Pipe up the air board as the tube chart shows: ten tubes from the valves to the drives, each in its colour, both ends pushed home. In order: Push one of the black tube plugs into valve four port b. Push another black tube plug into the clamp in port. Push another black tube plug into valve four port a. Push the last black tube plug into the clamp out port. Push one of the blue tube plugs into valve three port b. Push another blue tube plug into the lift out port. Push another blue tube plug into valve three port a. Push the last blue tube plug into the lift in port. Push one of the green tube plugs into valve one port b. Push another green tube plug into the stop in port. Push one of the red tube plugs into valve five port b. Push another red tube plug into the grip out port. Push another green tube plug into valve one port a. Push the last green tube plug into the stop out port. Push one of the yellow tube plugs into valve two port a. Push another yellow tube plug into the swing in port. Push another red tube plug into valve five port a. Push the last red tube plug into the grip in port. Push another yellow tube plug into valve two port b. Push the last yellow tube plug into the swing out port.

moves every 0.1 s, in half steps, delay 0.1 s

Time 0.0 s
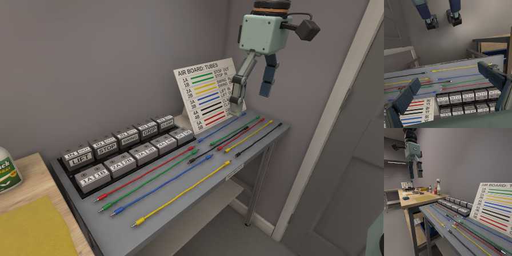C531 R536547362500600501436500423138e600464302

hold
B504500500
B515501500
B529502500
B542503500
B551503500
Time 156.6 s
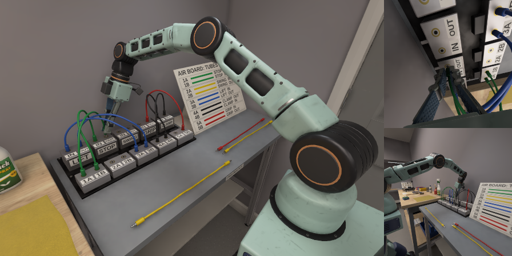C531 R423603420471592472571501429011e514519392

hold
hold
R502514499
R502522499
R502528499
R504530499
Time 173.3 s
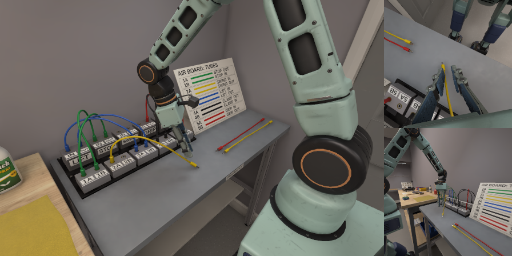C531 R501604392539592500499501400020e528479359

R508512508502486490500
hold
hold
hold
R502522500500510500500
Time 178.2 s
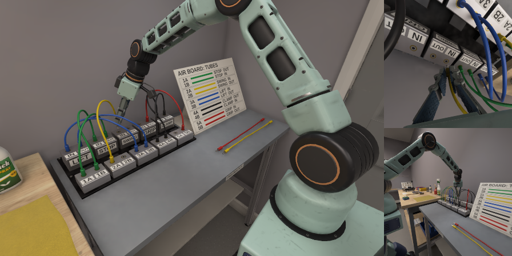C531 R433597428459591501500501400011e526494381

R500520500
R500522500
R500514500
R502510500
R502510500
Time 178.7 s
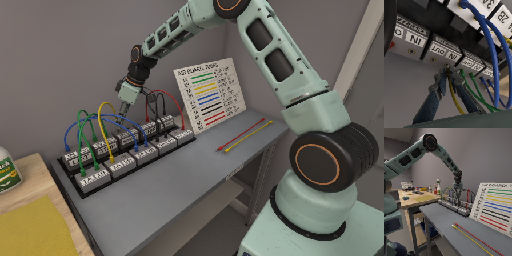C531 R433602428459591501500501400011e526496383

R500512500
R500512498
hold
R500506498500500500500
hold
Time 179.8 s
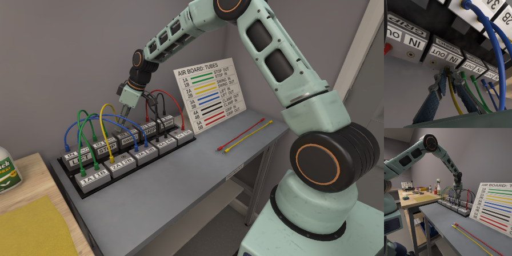C531 R433604428457590502500502400011e526497384

R503532497
R503530497
hold
R502524499
R500516498
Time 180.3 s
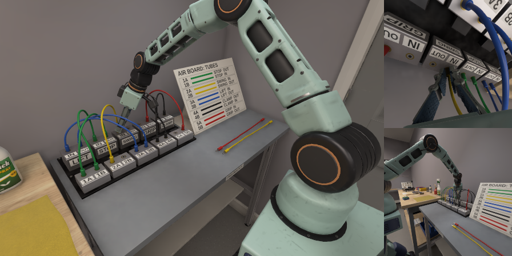C531 R433606428456590502499502400011e526498384

R500506498
R500500498
R500496500
hold
hold
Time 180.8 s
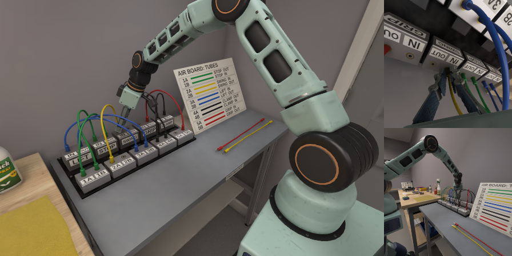C531 R433606428458591501500502400011e525498384

R500496498500500500510
R500496498500500500509
hold
R500500500
R508490502
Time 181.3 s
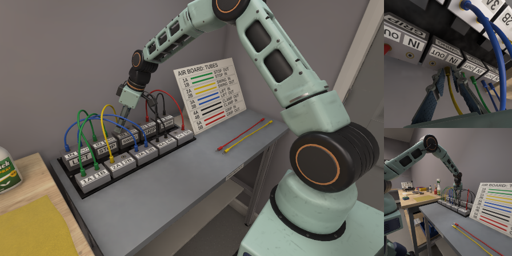C531 R433605427458591502500502400020e525497384

R524468501500502498500
R540444503499508494500
R546426504499518485500
R549418509497530477500
R549414511493542468500
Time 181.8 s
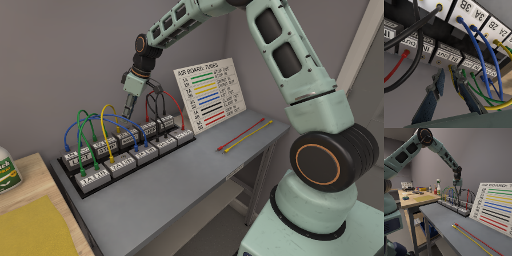C531 R442592428465594505490501401020e529490378

R549418511490548463500
R548430507488552462500
R550448497484552463500
R552462487481552467500
R555478482479552468500
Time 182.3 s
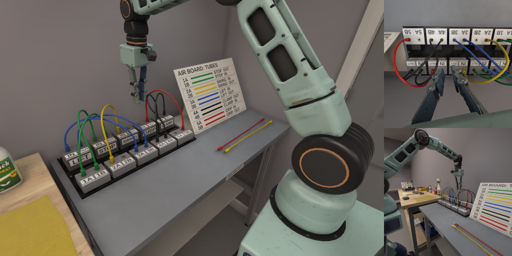C531 R456572429498600502446501416020e522488370

R561490475476552472500
R566504472473552475500
R574512474472554477500
R577522479470554481500
R580530482467554484500
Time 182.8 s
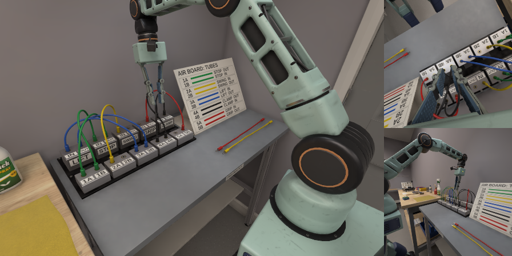C531 R473572422515596475412501452020e520492374

R586540491466554486500
R590548500465554490500
R594554509466552494500
R598558519466552498500
R599562523467550503500
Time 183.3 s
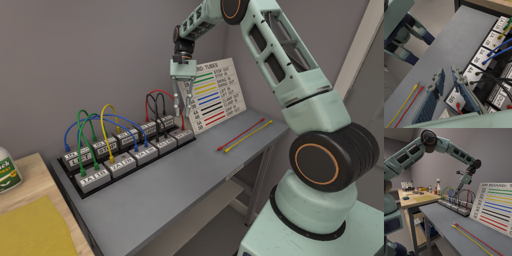C531 R498584422501581442400501500020e530496386

R597562526468548505500
R596562528470546507500
R598564531471546510500
R596564530475546513500
R591560525476544513500
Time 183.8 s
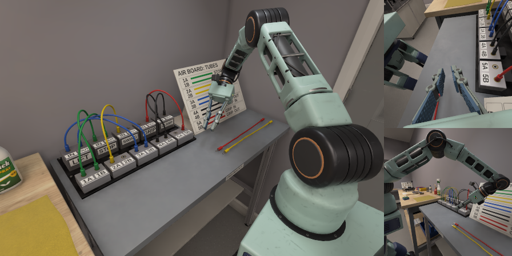C531 R525602429465560428410501544020e549511404

R578552520481538512500
R566544517485532513500
R541530509492522508500
R518514504
R502502500500502500500
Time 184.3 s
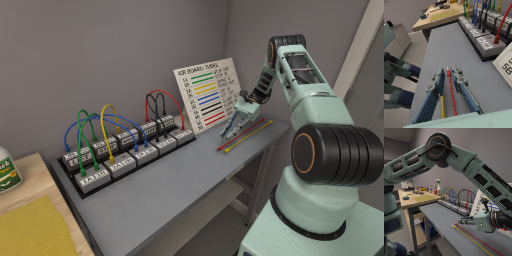C531 R542614433439545434427501568020e570527412

hold
hold
R478504472500498500497
R457508447500496500500
R450512439
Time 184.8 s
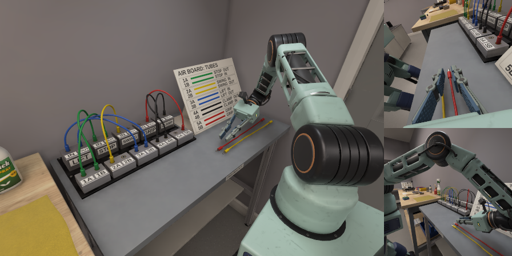C531 R539614429440544434426500568017e569525412

R457518447500498498500
R468522462
R477524474500498500500
R489526485
R495522495
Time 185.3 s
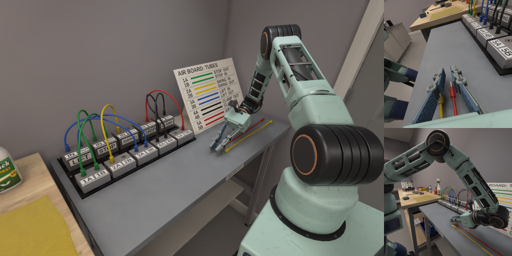C531 R529620418441545433425501566017e563520410

R498512500
R501504502
R508502508
R517500516
R523500526
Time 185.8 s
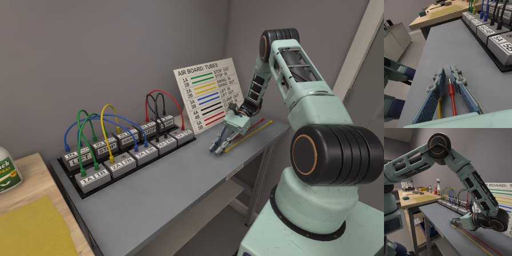C531 R530622419441545433425501566017e563523411

R526500531
R524500528
R521500523
R514500518
R508500510
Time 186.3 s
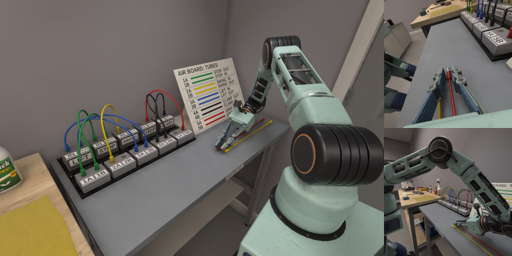C531 R536622426441545433425501566017e567528413

R503500503
hold
R500500500500500500483
hold
hold
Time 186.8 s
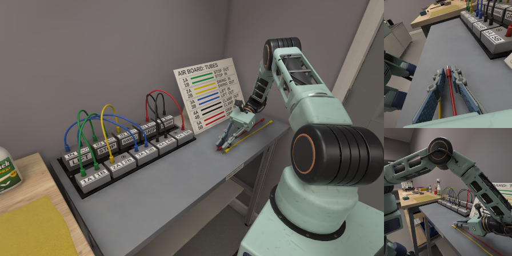C531 R537622427441545433425501566014e567529413

hold
hold
hold
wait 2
R495478495510500492500
R491456488521500480500
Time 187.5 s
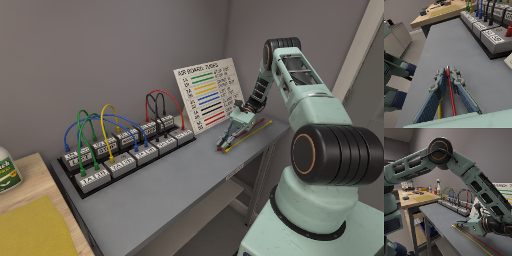C531 R537622427441545433425501566011e567529413

R485448478531500470500
R480456471539498464500
R475462466544498459500
R472466461547500455500
R469472458547500455500
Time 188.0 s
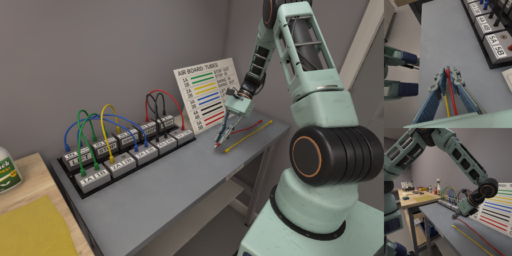C531 R532611421458577452426500567011e554494393

R467476457548500454500
R464476459548498454500
R461478462548496454500e482452375
R456482469546492459500e491470408
R450484476545488463500e481484430
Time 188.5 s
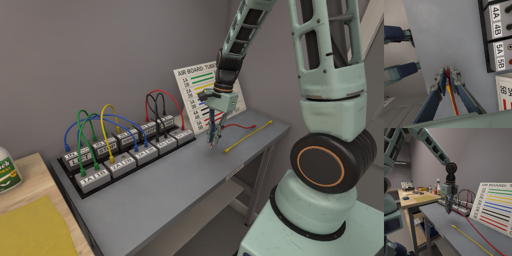C531 R523604410496600494426501567011e544472355

R442488487543478467500e463498448
R432490501541468473500e448510457
R430492521533456481500
R431494542523444489500
R439498558513438497500
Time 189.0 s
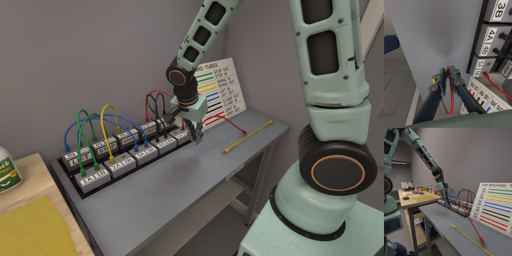C531 R506600408518592535411500546011e534471341

R447498570506436499500
R457500570504440501500
R464502566501446502500
R475504556501458502500
R481506547501470502500
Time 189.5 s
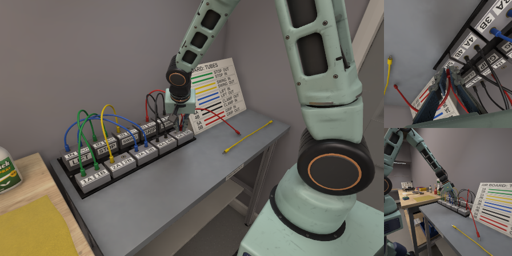C531 R492600426497589545400501492011e532473348

R484508535502480500500
R486508525500488500500
R491506514
hold
hold
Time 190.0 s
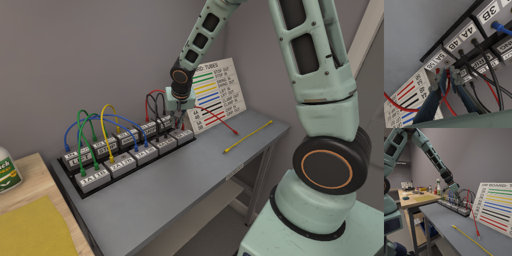C531 R488602434489589544403501475011e533476356

hold
hold
R500502500
hold
R500504500
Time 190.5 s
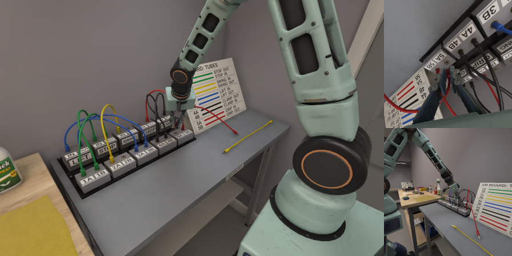C531 R488602434489589544403501475011e533476356

R502514499
R502520499
R500516500
R500510500
R500510500
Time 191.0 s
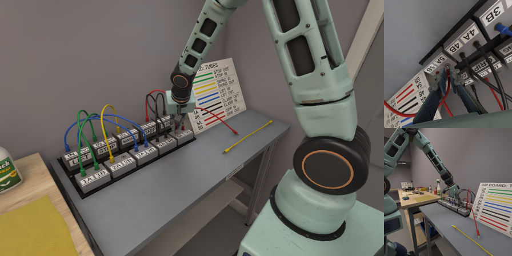C531 R488605434489589544403501475011e530477357

R500510500
R500512498
R502512499
hold
hold
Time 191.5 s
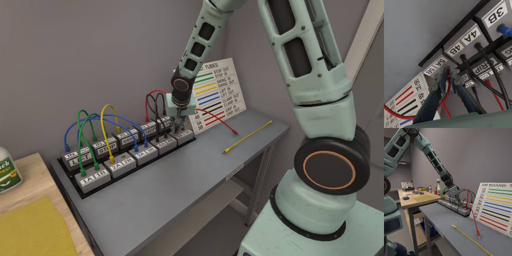C531 R488608434489589545403501475011e528478357

hold
hold
R502510499
R502516499
R503520497
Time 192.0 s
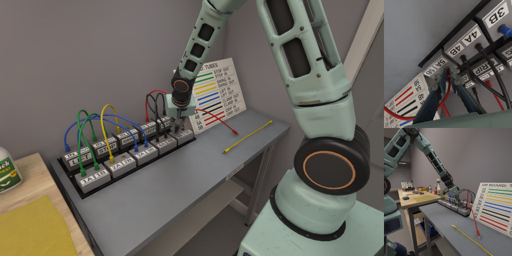C531 R488608434489589545403501475011e527479357

R503526497
R505526497
R505522497
R505522497
R505520497
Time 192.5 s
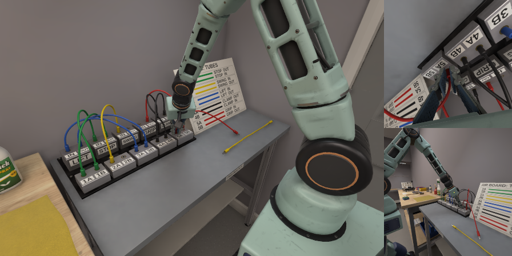C531 R488610434488588546403500475011e525480356

R502514499
R502506499
R502502500
R502498500
hold
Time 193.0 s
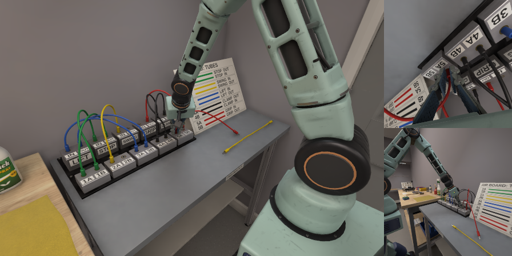C531 R488610434489589545403501475011e526479357

hold
R502498499500500500510
R502498499500500500509
hold
hold
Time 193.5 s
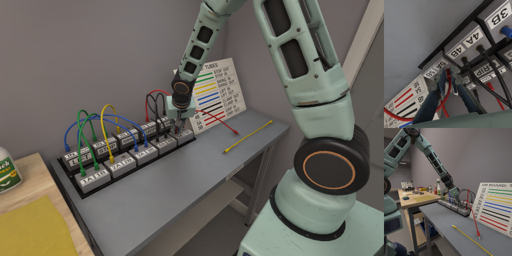C531 R488610434489589545403501475018e527479357

R504488493498500500500
R513468478496496499500
R533458475492490498500
R555462482487482495500e587470506
R569468493483476492500e588476510
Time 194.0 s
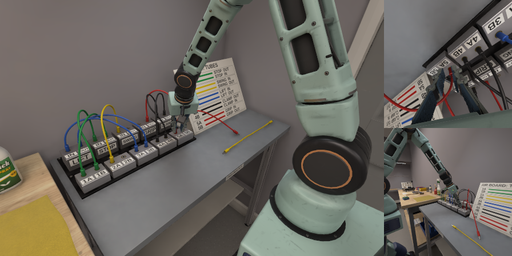C531 R492604430488590542404501471020e535475356

R576476501479470491500e575486513
R585482507478466489500e565494519
R588486512476462488500e555500527
R600490519473454482500
R607492525472448477500
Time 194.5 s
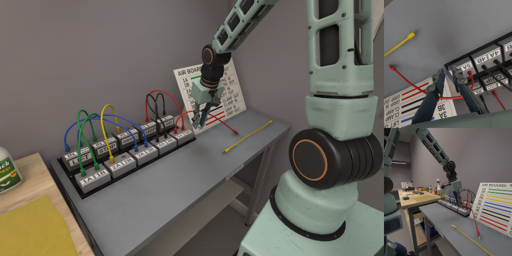C531 R514598430489597521416502445020e555471360

R604498530473446473500
R595502532476444470500
R580506535482444469500
R569510540487442468500
R554518541491442467500
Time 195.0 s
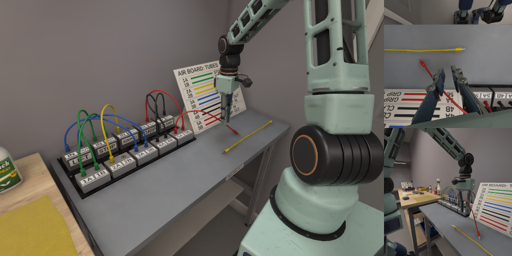C531 R540597438509599496454501411020e561477373

R542524542493442468500
R531528542497444469500
R524530540503446470500
R515530532504452474500
R511526523504464482500
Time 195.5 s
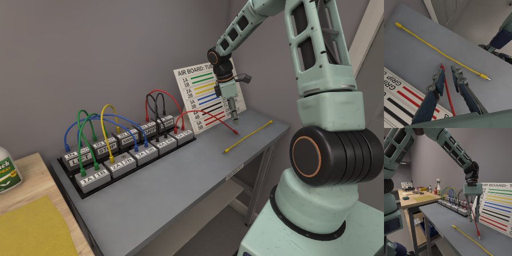C531 R552603449538592503506500400020e554485383

R505518513502480490500
R501506506503494497500
hold
hold
R502520500500506500500
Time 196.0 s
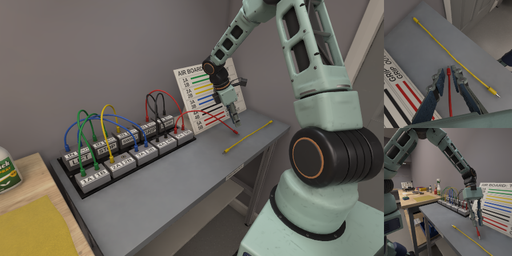C531 R553607452545588511523501403020e551487385

R503540503500512498500
R503542505500512498500
R501532504
R501524502
R500518502
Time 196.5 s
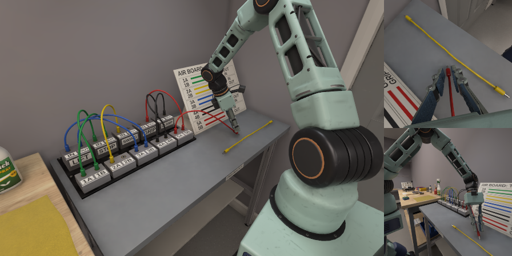C531 R554614453547588508516501401020e549493390

R500512502
R500510500
hold
hold
hold
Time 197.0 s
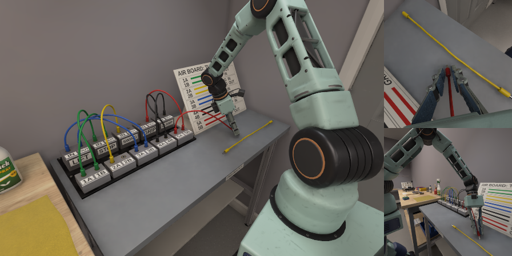C531 R554618453547588508516501401020e548494392

R500500502500500500480
hold
R500500500
hold
hold
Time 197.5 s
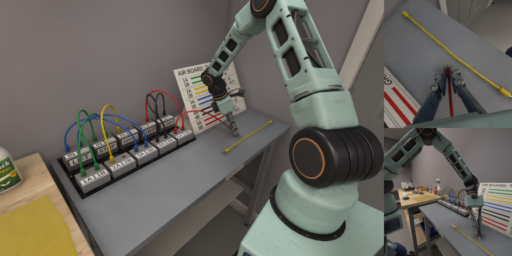C531 R554618453547588508516501401011e548494392

hold
hold
hold
R490476491500504502500
R476454480499510506500e513474478
R458442461500520510500e511468470
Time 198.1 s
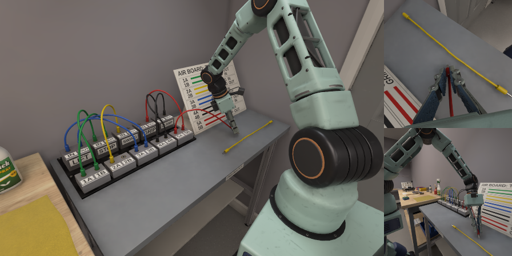C531 R552615452546589507514501401011e548493391

R443446444499530512500e504466464
R428450428498538516500
R420454420500542518500
R419458416502544519500
R417460413502546519500
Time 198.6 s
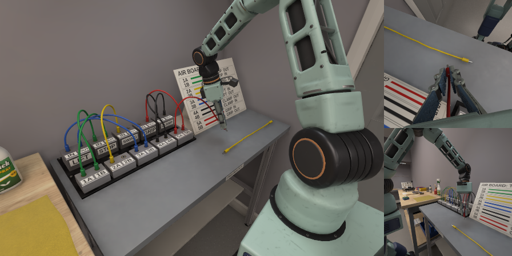C531 R534601435533594497483503402011e550483380

R415460415503548521500
R414462419506550520500
R407462423510552521500
R403462430512554519500
R400462444514558518500
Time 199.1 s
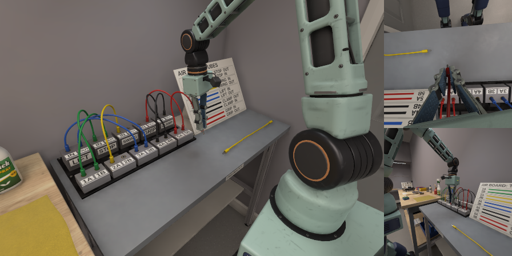C531 R510590413512599495440503420011e550473363

R397464458514560518500
R397468476517560516500
R399470493520560513500
R401474510520560511500
R404482523521560509500
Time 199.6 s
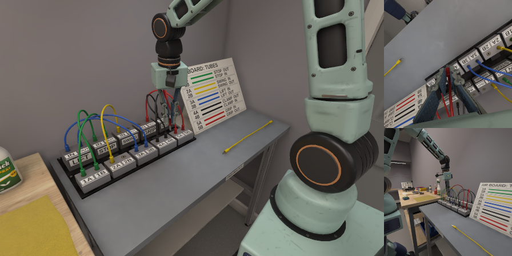C531 R482581406499600510406502465011e545470352

R411490537519560504500
R419496549520562503500e429536525
R424506563520562501500
R430518572519562498500
R434530581519562496500
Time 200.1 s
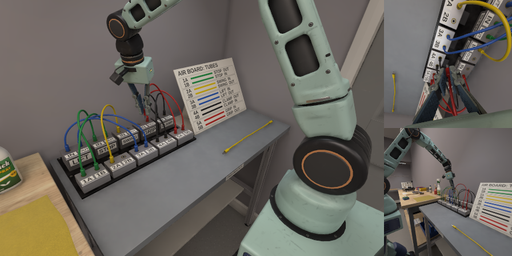C531 R459579419507596526403501523011e527479357

R443540585518560494500
R453546578515552495500
R464550566513542495500
R481546549509530496500
R490540535507518497500
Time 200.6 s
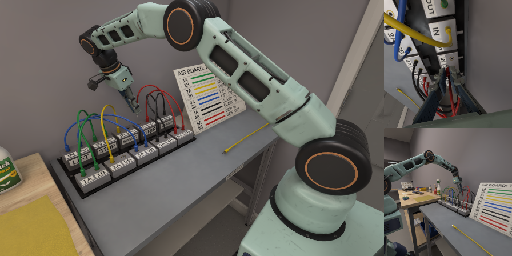C531 R446590438527591530425500566011e501508368

R499530522504510499500
R501524513
R503514507500502500500
hold
R500500500
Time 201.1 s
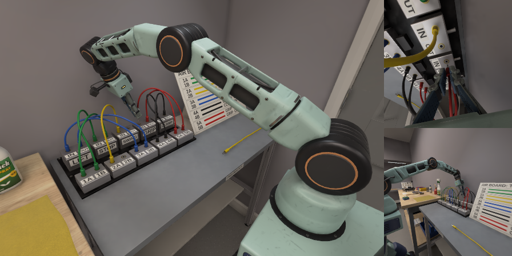C531 R446597443530590530430499571011e496520372

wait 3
R500502500
R500510500
R500518498
R502518499
R500512500
